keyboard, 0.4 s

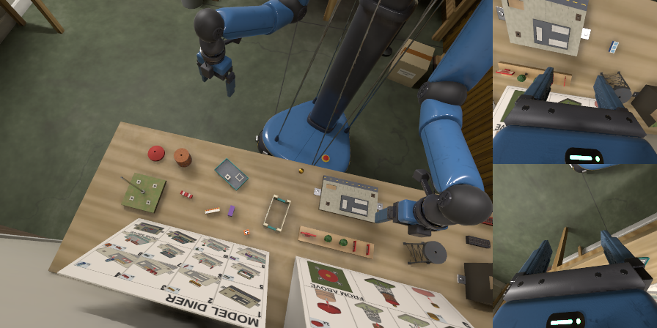R -90 686 543, 0 100 0, 82 0 -58, 94. L 402 681 95, 0 100 0, 97 0 -23, 78. Base. Camera 808, 0 93 35, 100 0 0

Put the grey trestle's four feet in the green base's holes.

L> d71 f5 s52 q9
